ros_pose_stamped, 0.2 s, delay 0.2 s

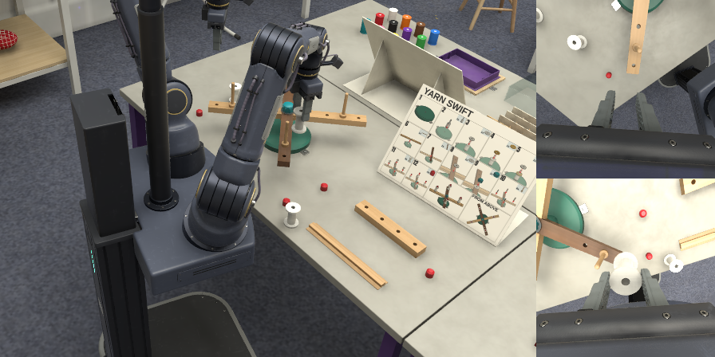R 393 59 263, 0 0 -100, 0 -100 0, 41. L 284 399 311, 0 0 -100, -48 -88 0, 28. Base. Camera -362 -1153 1260, 36 66 -66, 90 -43 7
right_pose: {position: {x: 0.3934, y: 0.0592, z: 0.2625}, orientation: {x: 1.000, y: 0.000, z: -0.001, w: 0.001}}
right_gripper: {position: 0.0407}
left_pose: {position: {x: 0.2844, y: 0.3986, z: 0.3114}, orientation: {x: 0.968, y: -0.250, z: 0.000, w: 0.001}}
left_gripper: {position: 0.0280}
base: {forward: 0.0000, left: 0.0000, turn_left: 0.000}

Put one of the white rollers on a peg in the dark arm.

right_pose: {position: {x: 0.3866, y: 0.1150, z: 0.2665}, orientation: {x: 1.000, y: 0.000, z: -0.001, w: -0.001}}
right_gripper: {position: 0.0341}
left_pose: {position: {x: 0.2842, y: 0.3991, z: 0.3112}, orientation: {x: 0.968, y: -0.249, z: 0.000, w: 0.001}}
